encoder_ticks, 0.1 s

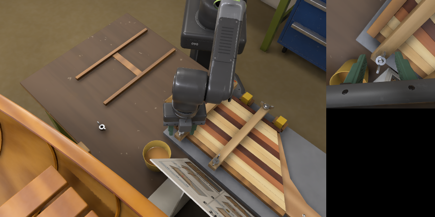R joints 2 47 72 0 61 168, 631 -85 72, 0 0 -100, -18 98 0, 50. Torso joints 447. Base. Camera 1040 -97 846, -52 -6 -85, -14 99 2
2070,2587,2865,2045,2741,3957,50,447,0,0,2048

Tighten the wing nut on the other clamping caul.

2070,2587,2865,2045,2741,3826,50,447,0,0,2048
